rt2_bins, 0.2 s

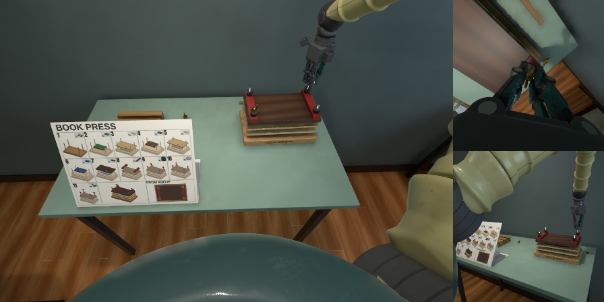R 787 -540 211, 0 0 -100, 26 -97 0, 14. Head -14 52. Camera 123 -19 722, 60 -15 -78, -25 -97 0

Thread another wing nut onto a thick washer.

0 128 128 125 128 128 128 255 128 128
